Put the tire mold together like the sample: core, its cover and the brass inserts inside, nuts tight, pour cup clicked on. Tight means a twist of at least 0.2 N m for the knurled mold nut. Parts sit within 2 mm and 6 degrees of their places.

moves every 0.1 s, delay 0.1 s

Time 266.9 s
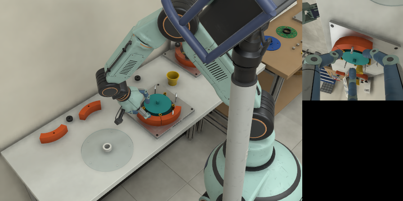C546 R495746477543585531448495585049t500468647i528516647m472516647e520624446

R480501496499492502500
R473501493498489503500
R467501491497487503500
R462502490497485503500
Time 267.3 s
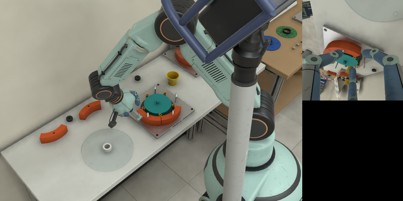C546 R485746475536587535437496577049t500468647i528516647m472516647e518626445

R459503489497483504500
R458502488496482504500
R457501488496482504500
R457502490497483504500
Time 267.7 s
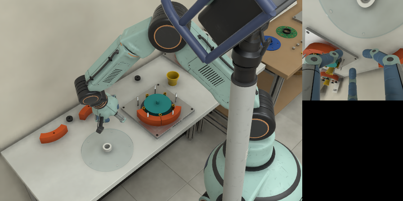C546 R466747470523590537419496559049t500468647i528516647m472516647e514629441

R456504491497483504500
R456503490496483505500
R456501488496482505500
R457500489497482504500
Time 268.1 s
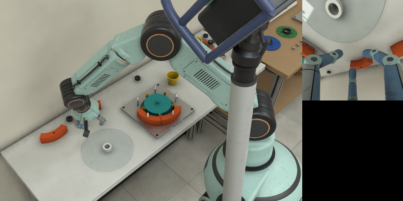C546 R449749467510592537409494540049t500468647i528516647m472516647e509634439

R457501490497483504500
R459501490496483504500
R461501490496483505500
R465503492497485504500
